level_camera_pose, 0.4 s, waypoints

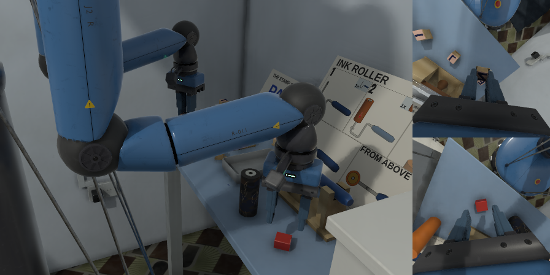R 152 455 562, 0 100 0, -94 0 35, 46. L -53 446 1019, 0 100 0, -84 0 55, 21. Base. Camera 526, 0 46 89, 100 -1 0
R538614390500600500406500535046 L487612505500600500416500555021 B500500500

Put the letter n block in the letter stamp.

L496605502500600500464500593013 B501500500
